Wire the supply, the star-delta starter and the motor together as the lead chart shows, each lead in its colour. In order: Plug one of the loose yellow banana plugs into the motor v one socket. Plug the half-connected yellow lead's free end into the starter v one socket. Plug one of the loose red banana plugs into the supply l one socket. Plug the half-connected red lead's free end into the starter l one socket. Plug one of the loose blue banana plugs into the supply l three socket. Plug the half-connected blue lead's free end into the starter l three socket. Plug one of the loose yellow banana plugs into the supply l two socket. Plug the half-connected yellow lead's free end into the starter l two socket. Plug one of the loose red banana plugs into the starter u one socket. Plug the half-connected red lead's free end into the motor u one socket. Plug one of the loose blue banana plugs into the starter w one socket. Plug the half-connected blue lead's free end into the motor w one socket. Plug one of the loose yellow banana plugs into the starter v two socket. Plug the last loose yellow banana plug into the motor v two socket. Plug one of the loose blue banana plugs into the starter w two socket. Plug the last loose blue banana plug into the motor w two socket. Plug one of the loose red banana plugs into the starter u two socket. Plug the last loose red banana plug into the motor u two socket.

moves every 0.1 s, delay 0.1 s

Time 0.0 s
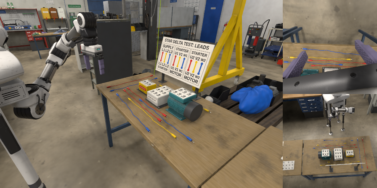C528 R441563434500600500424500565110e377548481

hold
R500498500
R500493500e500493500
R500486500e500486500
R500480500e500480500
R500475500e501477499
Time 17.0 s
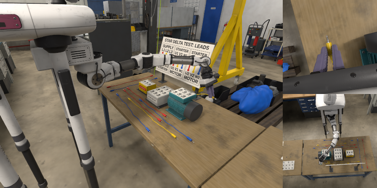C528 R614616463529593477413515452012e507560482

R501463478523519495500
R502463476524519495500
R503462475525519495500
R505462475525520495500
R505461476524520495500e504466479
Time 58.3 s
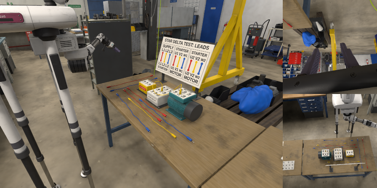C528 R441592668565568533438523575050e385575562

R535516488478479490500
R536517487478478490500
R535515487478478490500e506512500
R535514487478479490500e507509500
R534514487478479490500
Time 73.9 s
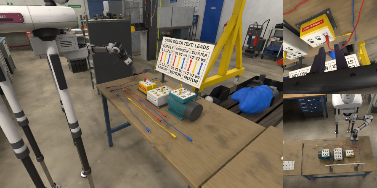C528 R481604551544587522460497591021e367562557

R451524513486499529529e501482499
R450525514486499530500e502482500
R449524513486499530500e508486502
R449522513485499530500e511491504
R449521513485499530500e514492505
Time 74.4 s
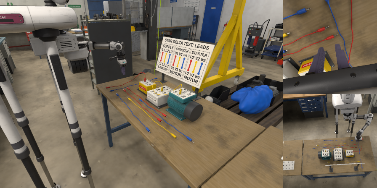C528 R456615557496600500460498591039e369555557

R448520512486500531500e516480504
R449519510486500530500e523468503
R453519510487499529500e530471505
R459521510488499526500e534483507
R468522509491499522500e528499508
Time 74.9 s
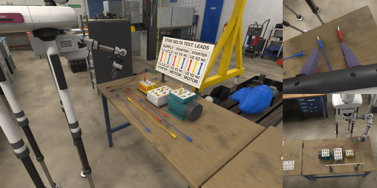C528 R432624562449583477459500591050e380545559

R476522506493500516500e521512508
R485522503496500510500e511516506
R492520502498500505500
R496515501
R499510501
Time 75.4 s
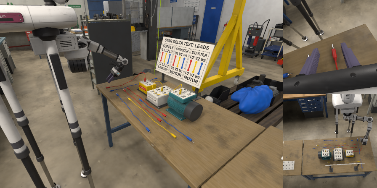C528 R423635565433568469458500591050e386551562

hold
hold
hold
R499503500500500500473
R499506500
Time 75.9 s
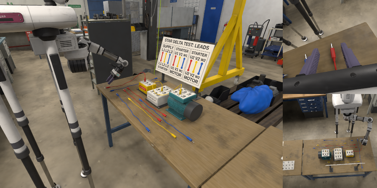C528 R422637565433568470459500591050e386552562

R498510501499500501500
R499513501
R499516501
R499517500
R499516500500500501500
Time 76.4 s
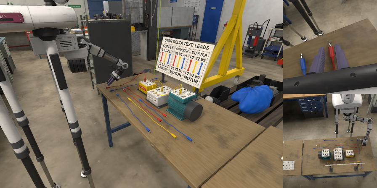C528 R422644565433567469458500591023e387557563

R499513500
R500509500
R499505500
R500502500
hold
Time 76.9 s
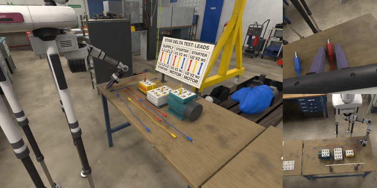C528 R422648565432567469458500591023e388560564

R500500500500500500477
hold
hold
R500500500
hold
hold
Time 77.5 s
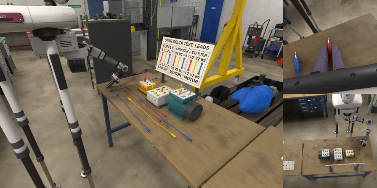C528 R421648565432566469458500591011e388560564

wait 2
R500498500
R500496500e502494500
R500490500
R500484499
R503477497500500499500
R507473496501500498500
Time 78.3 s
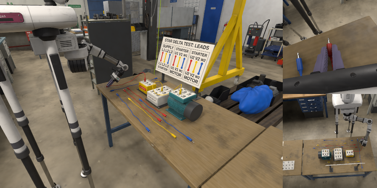C528 R422643565432567469459500591011e387555563

R515471492502500495500
R523470487503500493500e499478496
R535469483504500490500e502476496
R545469480506500487500
R553472478507499484500
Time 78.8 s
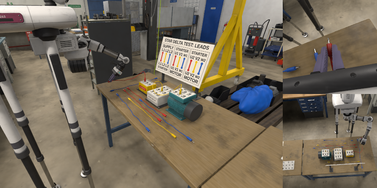C528 R433628559441576473459500591011e388544561

R557474476508499483500
R560472476508499481500e514484498
R561470478509500480500e515482497
R561469479509500479500
R561471479510500478500e512502502
